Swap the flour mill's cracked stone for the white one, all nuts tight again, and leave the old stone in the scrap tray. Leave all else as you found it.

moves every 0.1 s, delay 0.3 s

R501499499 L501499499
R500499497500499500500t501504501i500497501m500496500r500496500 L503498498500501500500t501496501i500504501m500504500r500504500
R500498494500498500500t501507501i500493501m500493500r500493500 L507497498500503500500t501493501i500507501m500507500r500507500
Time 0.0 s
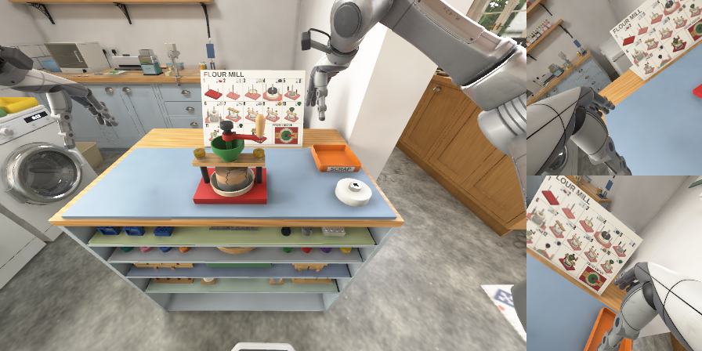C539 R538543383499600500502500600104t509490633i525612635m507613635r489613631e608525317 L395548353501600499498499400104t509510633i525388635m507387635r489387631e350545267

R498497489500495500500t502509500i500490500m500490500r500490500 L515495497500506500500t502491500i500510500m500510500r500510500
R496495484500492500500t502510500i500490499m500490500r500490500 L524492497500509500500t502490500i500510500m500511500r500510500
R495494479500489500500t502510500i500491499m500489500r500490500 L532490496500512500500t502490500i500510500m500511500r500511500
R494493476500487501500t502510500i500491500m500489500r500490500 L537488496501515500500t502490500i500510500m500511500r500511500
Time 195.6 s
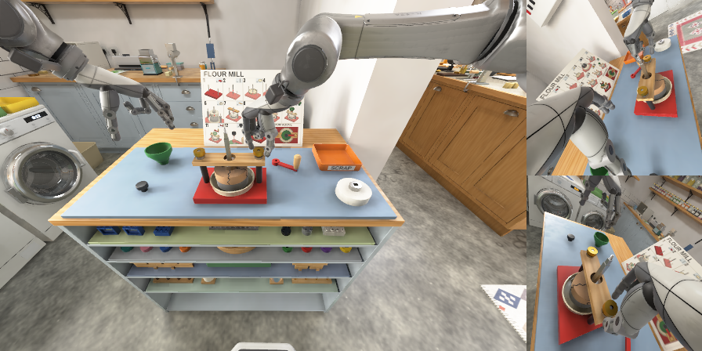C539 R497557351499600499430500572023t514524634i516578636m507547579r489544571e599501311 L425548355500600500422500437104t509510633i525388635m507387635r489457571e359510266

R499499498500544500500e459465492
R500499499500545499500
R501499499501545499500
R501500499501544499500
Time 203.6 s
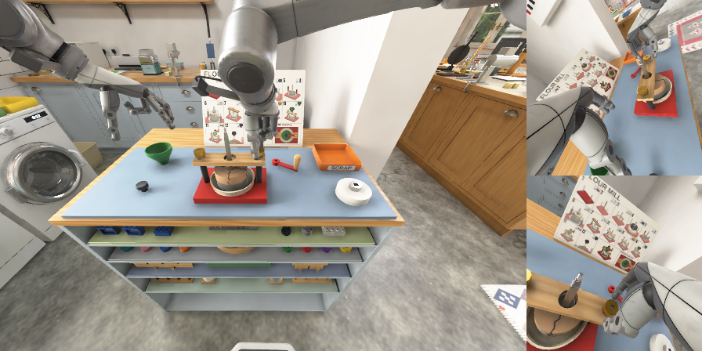C539 R497558350498600500540501592022t514523634i517577635m506547580r489543571e567481307 L426548355500600500422500437104t509510633i525388635m507387635r489457571e359510267

R501501498500541499500
R501500498499530499500
R501500499499518500500
R502500499500508500500
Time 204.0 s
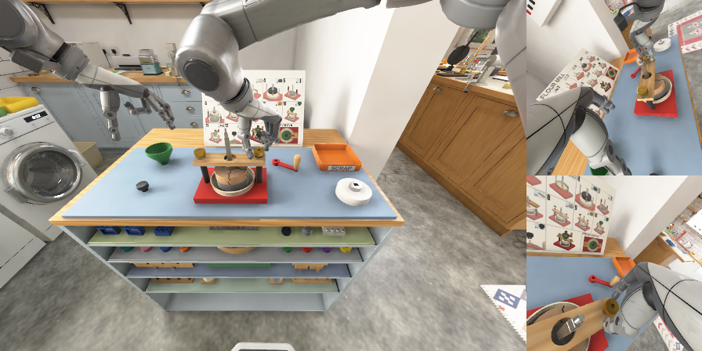C539 R498558350499600501586501551022t514523634i517577635m506547580r489543571e552483309 L426548355500600500422500437104t509510633i525388635m507387635r489457571e359510267

hold
hold
R500499499500500500500
hold
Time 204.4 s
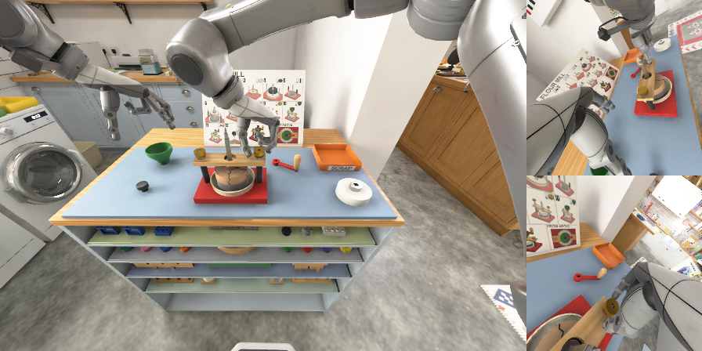C539 R498559350499600501596500529022t514523634i517577635m506547580r489543571e549485310 L426548355500600500422500437104t509510633i525388635m507387635r489457571e359510267

hold
Rt501504500i500498500
Rt501506500i499496500
Rt501506500
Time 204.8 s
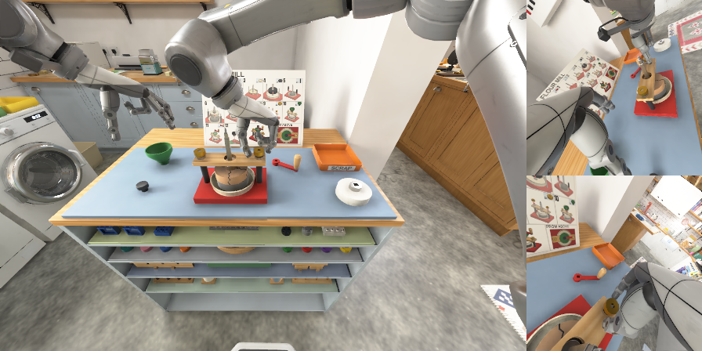C539 R498559350499600501596500529022t514523634i517577635m506547580r489543571e549485310 L426548355500600500422500437104t509510633i525388635m507387635r489457571e359510267

Rt501505500i500495500
Rt501505500i500495500
Rt500500499i500495500
Rt500503499i500497499m500500499
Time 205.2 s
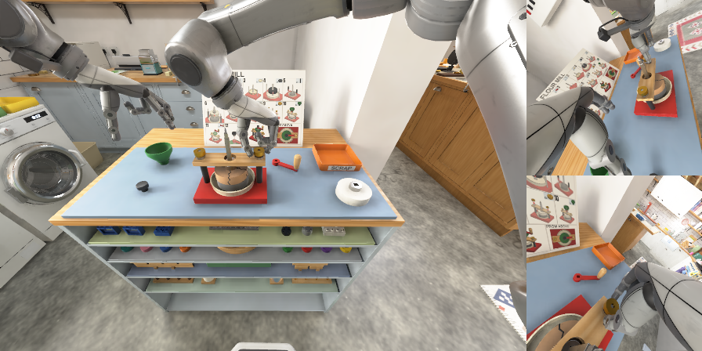C539 R498559350499600501596500529015t515529634i516574635m506547580r489543571e549485310 L426548355500600500422500437104t509510633i525388635m507387635r489457571e359510267

Rt501508498i501493498m500500497r500501498
Rt501513497i502489497m500500496r500500497
Rt501512497r500500497
Rt501512497m500500497r500500497
Rt501511497i501489497m500500497r500500497
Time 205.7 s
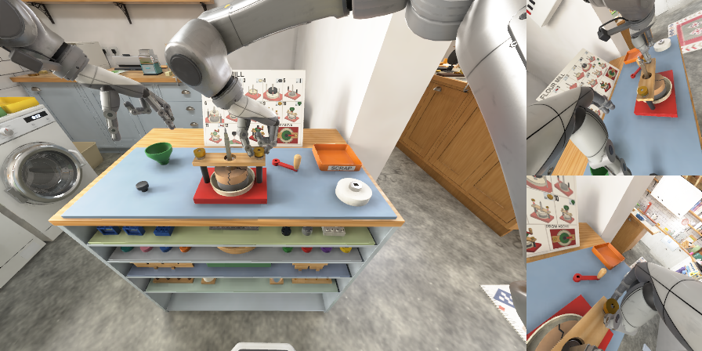C539 R498559350499600501596500529012t515530634i516572635m507547578r489544570e549485310 L426548355500600500422500437104t509510633i525388635m507387635r489457571e359510267

Rt501511497m500500497r500500497
Rt501511497m500500497r500501497
Rt501511497m500500497r500501497
R501499498500498500500t501511497m500500497r500501497
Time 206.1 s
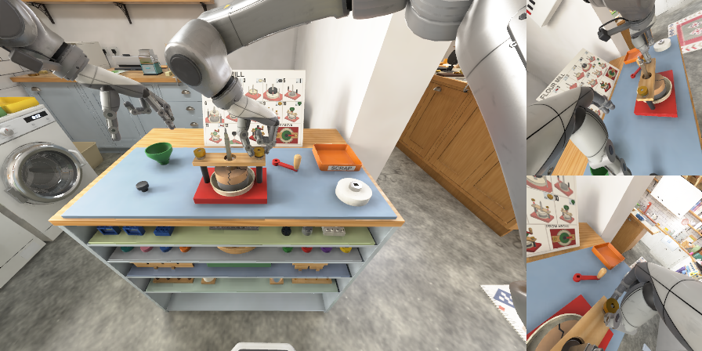C539 R498559350499600501596500529012t515531634i517571635m507547574r489543566e549485310 L426548355500600500422500437104t509510633i525388635m507387635r489457571e359510267

R501499498500493500500t501511497m500500497
R501499499500485500500t501511497m500501497r500501498
R501499499500472500500t501511497
R501499499500461500500t501511497m500501499r500502499e526492495
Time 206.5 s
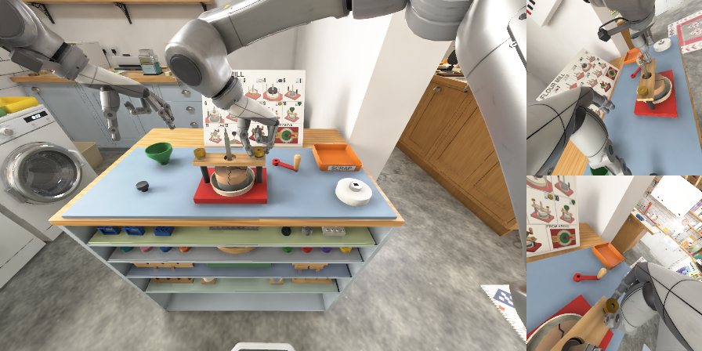C539 R498559350500600501595500531011t515531634i516572635m507547571r489545562e549484310 L426548355500600500422500437104t509510633i525388635m507387635r489457571e359510267

R501498499500457501500t501511497
R501498499500457501500t500510498
R501498499500456501500t500510498
R501498499500456501500t500511497
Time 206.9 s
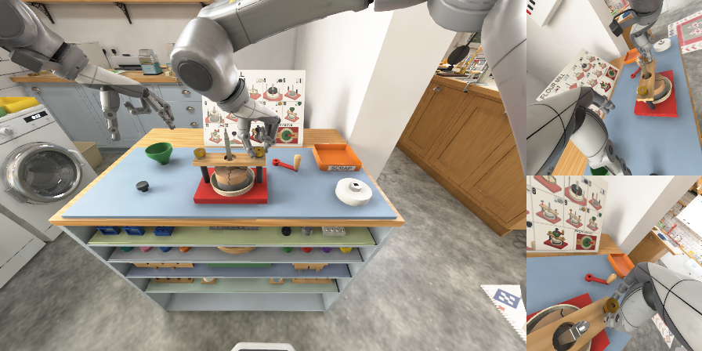C539 R498559350500600500573500568012t515532634i516572635m507548568r489546560e559482308 L426548355500600500422500437104t509510633i525388635m507387635r489457571e359510267

R500498499500456501500t500511497e544512500
R500498499500457501500t500511497
R500498499500457501500t500511497
R501497499500456501500t500511497
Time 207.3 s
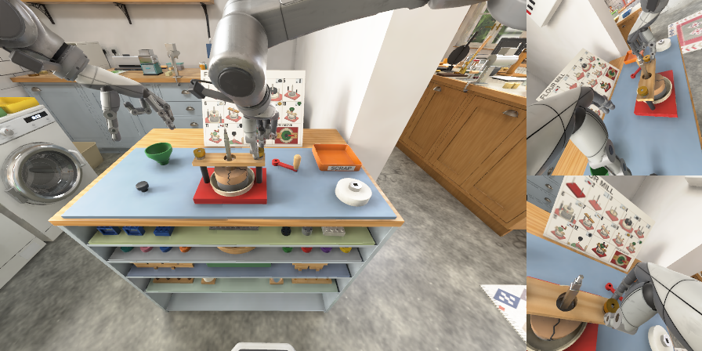C539 R497559351499600499519501598012t515532634i516572635m507548568r489547560e577484308 L426548355500600500422500437104t509510633i525388635m507387635r489457571e359510267

R501498499500456501500t500511497
R501498499500460501500t500511497
R501498499500470501500t500511497e520527507
R500498499500482501500t500511497
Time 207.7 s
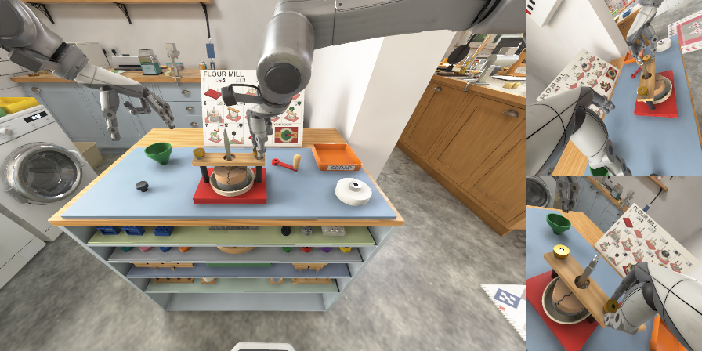C539 R497558351500600499458501591012t515531634i516572635m507548568r489547560e594495310 L425548355500600500422500437104t509510633i525388635m507387635r489457571e359510266

R500498499500492501500t500511497
Rt500512497
Rt500512497
Rt500512497
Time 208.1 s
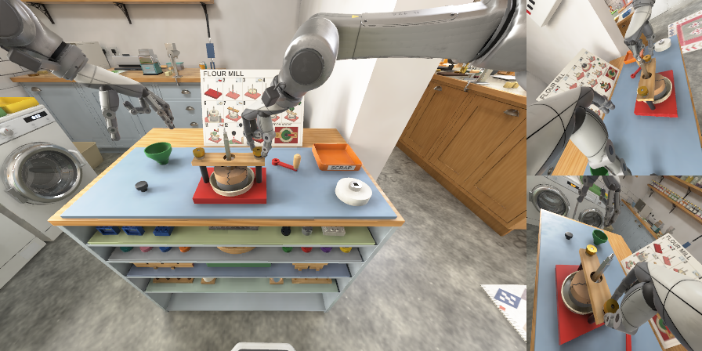C539 R497558351500600499427500569012t515531634i516571635m507548568r489547560e599503312 L425547355500600500422500437104t509510633i525388635m507387635r489457571e359510266

Rt500512497
Rt500512497
Rt500512497
Rt500512497
R501499499500500500500t500512497
Rt500512497
Rt500512497
Rt500512497
R501499499t500512497
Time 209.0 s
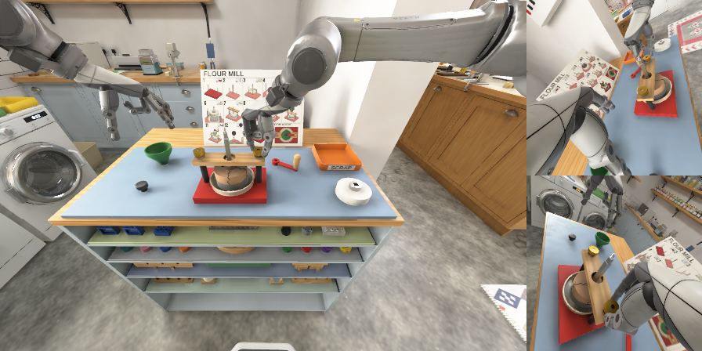C539 R497558351499600499427500568012t515531634i516571635m507548568r489547560e600503312 L425547355500600500422500437104t509510633i525388635m507387635r489457571e359510267

Rt500512497
Rt500512497
Rt500512497
Rt500510498i502491498
Rt500504499i501496499
Rt500499500i499500500
Ri500501500
Ri500501500
Rt500499500i500501500
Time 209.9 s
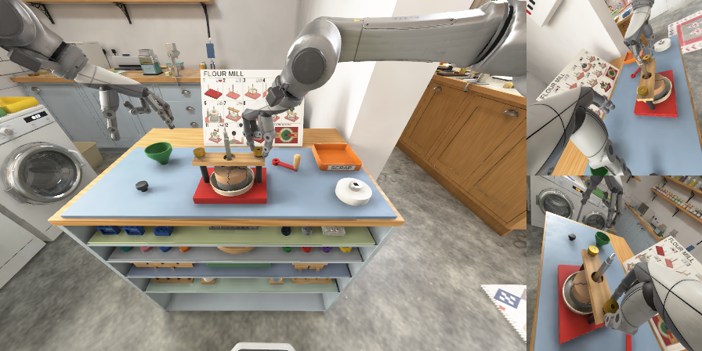C539 R497558351499600499427500568015t515529634i516572635m507548568r489547560e600503312 L425547355500600500422500437104t509510633i525388635m507387635r489457571e359510267

Rt500498500i500502500
Rt499494500i500505500m500499502r500499502
Rt499495500i500504500m500499506r500498505
Rt500497500m500498508r500499506
Ri500501500m500499508r500499506
R501499498500505500500m500500503r500499505
R500498498500511500500m500500502r500498504
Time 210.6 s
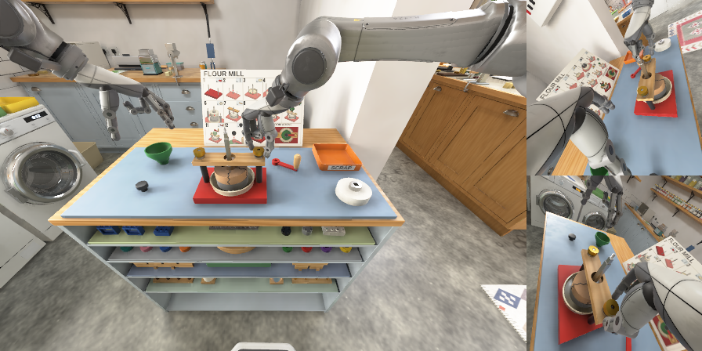C539 R497558351499600499427500568022t514524634i516577635m507547574r489545565e600503312 L425547355500600500422500437104t509510633i525388635m507387635r489457571e359510267

R500498498500523500500m500501502r500499503
R500499498500535500500
R500499498500542500500m500501502
R500499498500544499500e457467493
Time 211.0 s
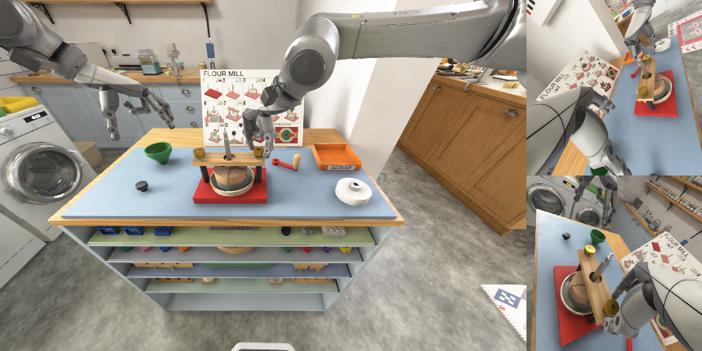C539 R497558351499600499439500579022t514524634i516578635m507546578r489543571e597499311 L425547355500600500422500437104t509510633i525388635m507387635r489457571e359510266

R501499499501544499500
R501499499501545499500
R501499499501545499500
R501499499500544499500e450489500
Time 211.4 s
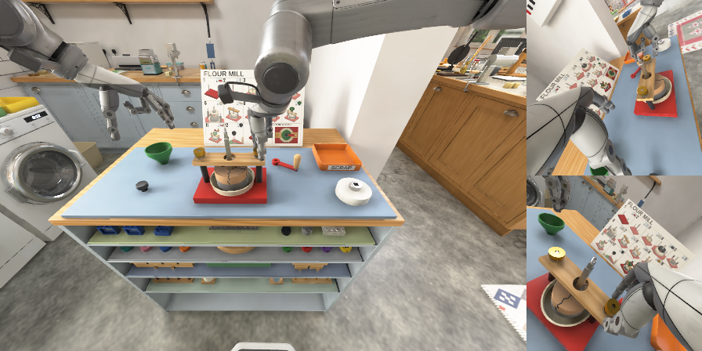C539 R497558350498600499495501600023t514524634i516578635m507547580r489544571e582486308 L425547355500600500422500437104t509510633i525388635m507387635r489457571e359510267

R500500499500544499500
R500500499500544499500
R500500499500544499500
R501500499500543499500
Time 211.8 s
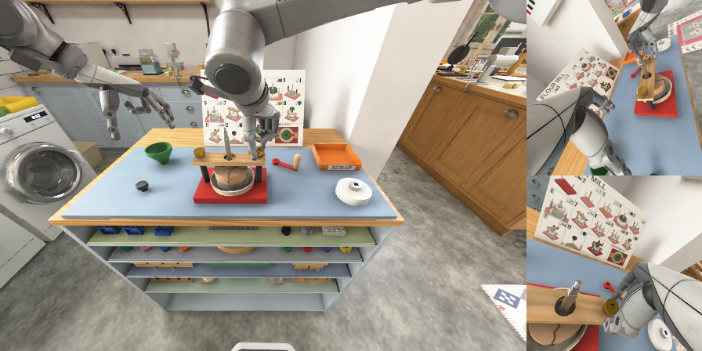C539 R498558350498600500555501584023t514524634i516578635m507547580r489544571e564481307 L426547355500600500422500437104t509510633i525388635m507387635r489457571e359510267

R501500498499535499500
R501500498499523499500e480507504
R501500499500512500500
hold
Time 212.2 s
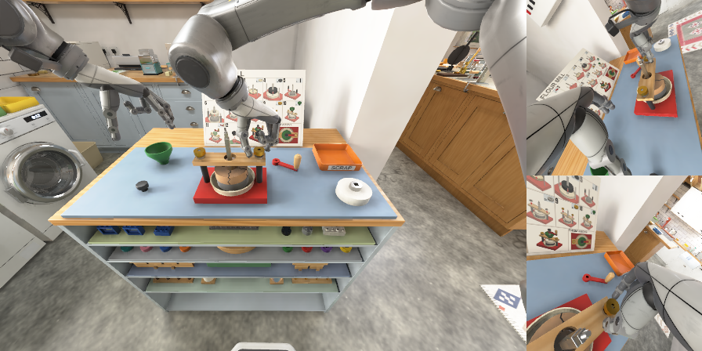C539 R498558350499600501592500539023t514524634i516578635m507547580r489544571e551484310 L426547355500600500422500437104t509510633i525388635m507387635r489457571e359510267

hold
hold
Rt500501500i500499500
Rt501505500i500496500
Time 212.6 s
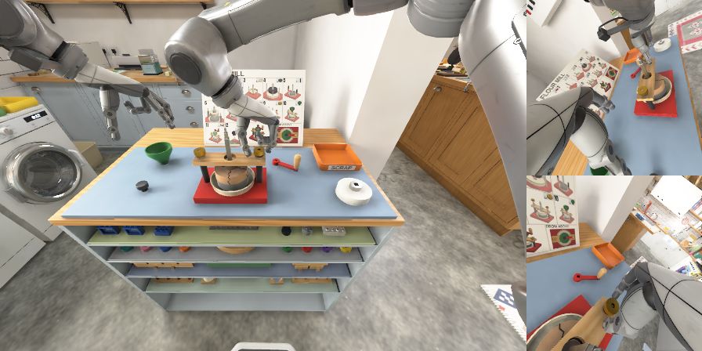C539 R498558350499600501596500529023t514524634i516578635m507547580r489544571e548484310 L426547355500600500422500437104t509510633i525388635m507387635r489457571e359510267

Ri500495500
Rt501505500i500495500
Rt501504500i500495500
Rt501504500i499500500
Rt500501500i500501500
Rt500503499i501494499
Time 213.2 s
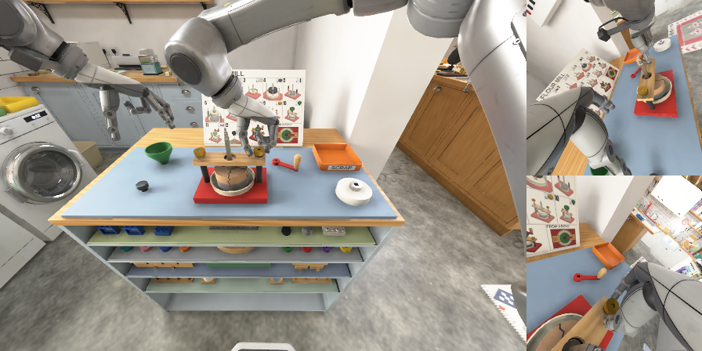C539 R498558350499600501596500529015t515529634i516574636m507547580r489544571e548484310 L426547355500600500422500437104t509510633i525388635m507387635r489457571e359510267

Rt500507498i501489498m500500497r500500497
Rt500505499i501491498
Rt500505499m500500496r500500497
Rt500506499m500500497r500500497
R501499499500495500500t500506498m500500497r500500497
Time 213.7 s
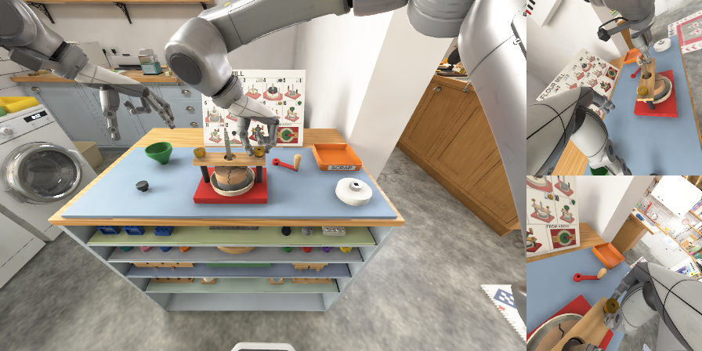C539 R498558350499600501596500529013t515531634i516572636m507547578r489544569e548484310 L426547355500600500422500437104t509510633i525388635m507387635r489457571e359510267

R501499499500489500500t500506498m500500497r500500497
R501499498500477500500
R501498498500465500500t500506499i501492498m500500497r500501498
R502498498500458500500t500506499r500501498
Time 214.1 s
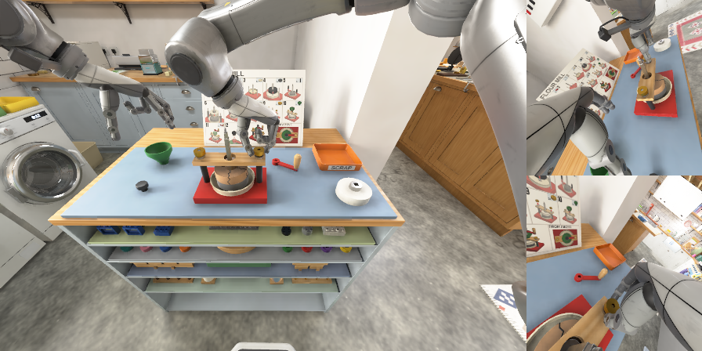C539 R498558350499600501593500536013t515531634i517572635m507547574r489544565e550484309 L426547355500600500422500437104t509510633i525388635m507387635r489457571e359510267

R501498499500457500500t500507499i501490498m500501497r500501498e536496496
R501498499500457501500t500508498i501489497r500501498
R501497499500456501500t500510497m500501498
R501497499500456501500t500510497i502488497r500501498
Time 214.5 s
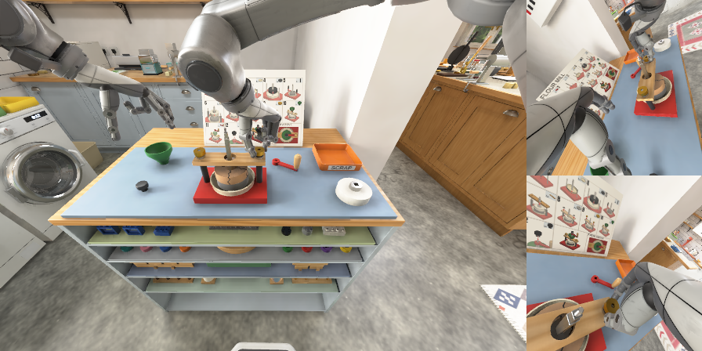C539 R498558350500600500561500580012t515531634i516572635m507548570r489545563e561481308 L426547355500600500422500437104t509510633i525388635m507387635r489457571e359510267

R501497498500456501500t500510497m500500499e545515502
R501497498500456501500t500510497r500501499
R501497499500456501500t500510498m500500499
R501497499500457502500t500509498
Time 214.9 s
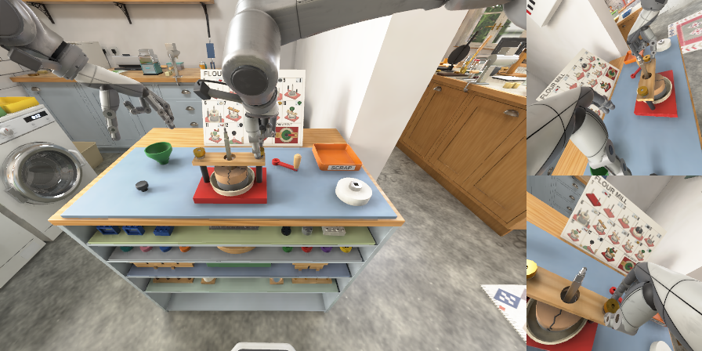C539 R497558351500600499502501600012t515532634i516571635m507548568r489546561e579485308 L426547355500600500422500437104t509510633i525388635m507387635r489457571e359510267

R501497499500457502500t500509498
R501497499500466501500t500510497e524531508
R500498499500477501500t500510497
R500498498499489501500t500510497
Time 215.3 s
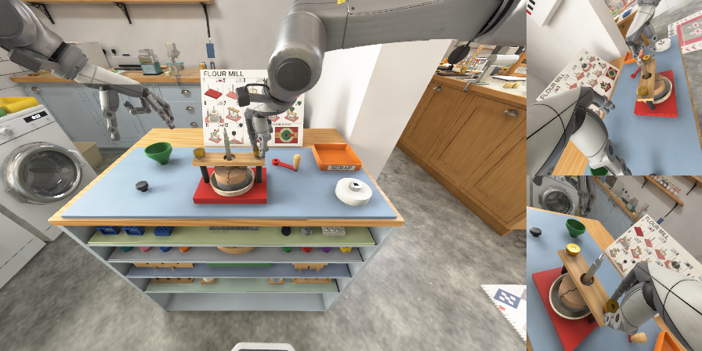C539 R497558351500600499443501582012t515531634i516571635m507548568r489546560e596497310 L425548355500600500422500437104t509510633i525388635m507387635r489457571e359510266

R500498499499496501500t500511497i502490497
Rt500511497
Rt500511497
Rt500512497
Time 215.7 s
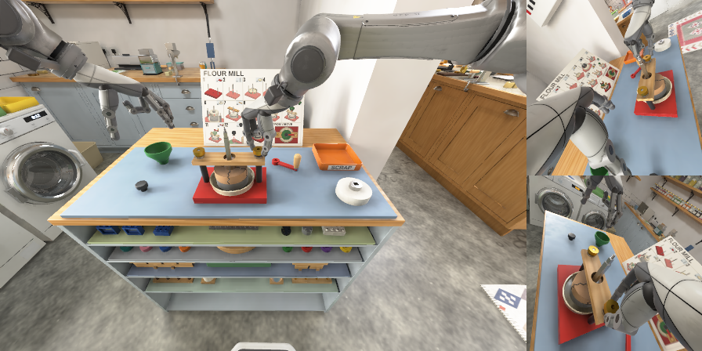C539 R497557351500600499427500568012t515531634i517570635m507548567r489546560e600503312 L425547355500600500422500437104t509510633i525388635m507387635r489457571e359510266

Rt500511497
Rt500512497
Rt500512497i501491498
R501499499t500512497
Rt500512497
Rt500511497
Rt500511497
Rt500511497
R501499499t500512497
Rt500512497
Rt500511497
Rt500511497
Rt500506499i501495499
Rt500501500i500499500
Rt500499500i500501500
hold
Rt500499500i500501500
Ri500501500
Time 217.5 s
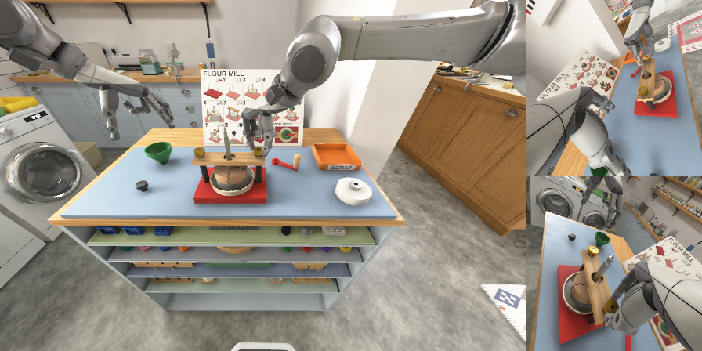C539 R497558351500600499427500568015t515528634i517572636m507548568r489546560e600503312 L425547355500600500422500437104t509510633i525388635m507387635r489457571e359510267

Rt499496500i500504500
Rt499495500i500505500m500499505r500498505
Rm500499506
Rm500500506r500499506
Rm499500507r500499506
Ri500501500m499500506r500499505
R501499499500503500500m500499504r500499504
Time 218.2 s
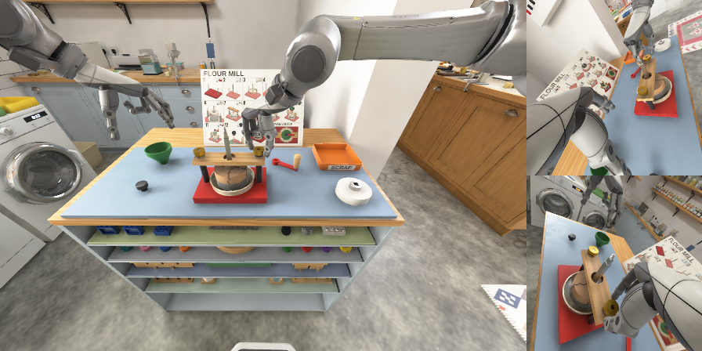C539 R497558351500600499427500568022t514524634i517577636m507547573r489545565e600503312 L425547355500600500422500437104t509510633i525388635m507387635r489457571e359510267

R501498498500508500500m500500502
R500498498500517500500
R500499498500530500500m500500501
R500499498500540500500
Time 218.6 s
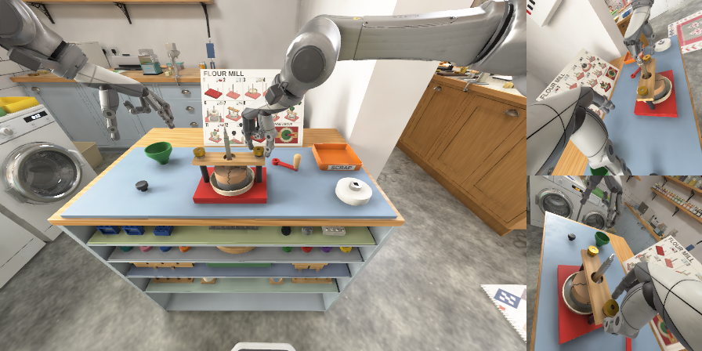C539 R497558351500600499429500570023t514523634i517578636m507547579r489543571e599502311 L425547355500600500422500437104t509510633i525388635m507387635r489457571e359510267

R500499498501544500500e460466492
R500499499501544499500
R501499499501544499500
R501500499500544499500e451482498
